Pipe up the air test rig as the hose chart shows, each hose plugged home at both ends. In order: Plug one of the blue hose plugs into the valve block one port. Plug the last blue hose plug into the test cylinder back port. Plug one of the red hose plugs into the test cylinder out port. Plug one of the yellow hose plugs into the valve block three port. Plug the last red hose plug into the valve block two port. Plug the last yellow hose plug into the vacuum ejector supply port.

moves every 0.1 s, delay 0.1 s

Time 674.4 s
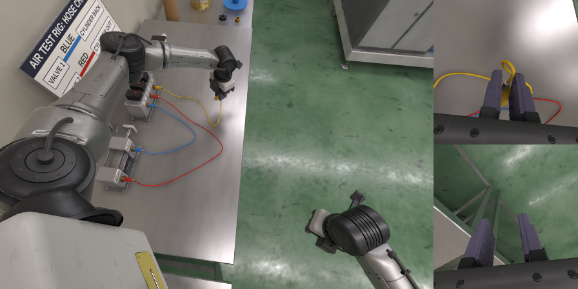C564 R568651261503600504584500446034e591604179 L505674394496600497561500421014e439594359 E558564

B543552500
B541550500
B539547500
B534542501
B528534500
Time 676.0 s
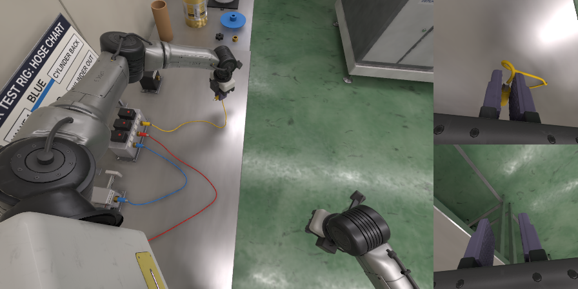C564 R568650260503600504584500446034e591603180 L504672393496600497561500421014e439593360 E558564

L475500517500504500500
L465500524500509500500
L455499531500516500500
L450500534500522500500
L447500535500526500500
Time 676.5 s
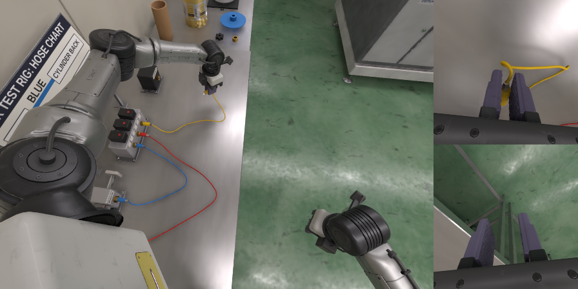C564 R568650260503600504584500446034e591603180 L491672402495600498550500414014e433591360 E558564

L447500535500528500500
L448502534500528500500
L450505532500526500500
L454510525501522500500
L460514519501517500500
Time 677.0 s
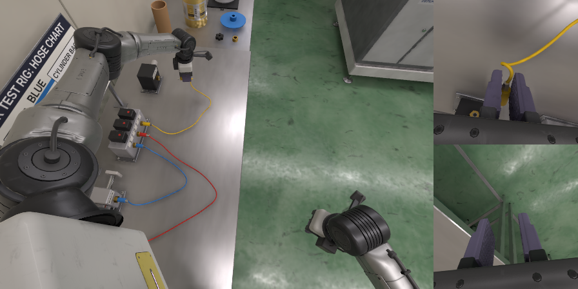C564 R568650260503600504584500446034e591603180 L464673420495600499506500400014e426590359 E558564

L469516512500512500500
L477516507500507500500
L485512503
L490508502
L495504501
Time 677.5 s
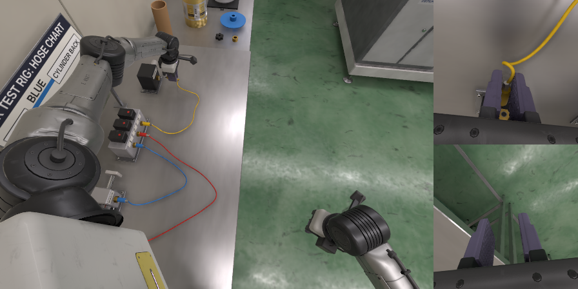C564 R568650260503600504584500446034e591603180 L449680426495600501487500401014e426595358 E558564

hold
hold
hold
L495498496
L490496493
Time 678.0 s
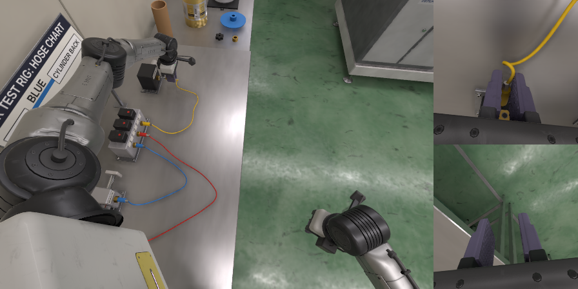C564 R568650260503600504584500446034e591603180 L448682426495600501487500401014e427596358 E558564

L487496495
L489498499
L491500501
L491500501
L489499501500501501500
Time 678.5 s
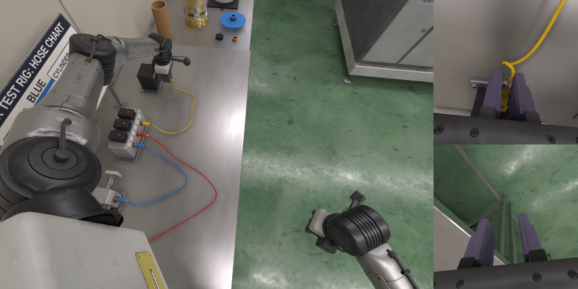C564 R568650260503600504584500446034e591603180 L443681424496600501487500401014e421593357 E558564

L485498501
L481498501
L478497502
L477497502
L478497502
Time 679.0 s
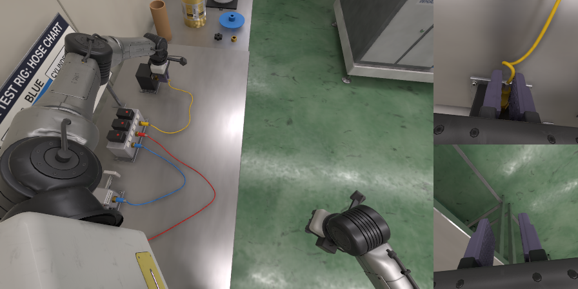C564 R568650260503600504584499446034e591603180 L440680424497600501485500401014e418593357 E558564

hold
L481497501
L487498501
L493499501
L499500501
